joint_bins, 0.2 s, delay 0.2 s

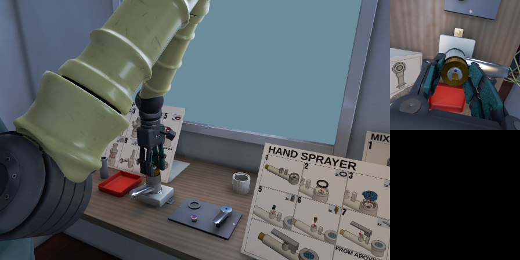R joints 144 24 18 126 -56 -37 -15, 590 -208 120, 0 0 -100, -91 40 0, 45. Torso joints 629. Base. Camera -213 -502 556, 93 17 -34, 18 -98 1

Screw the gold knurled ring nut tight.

132 112 117 128 157 140 185 89 128 128 128 128
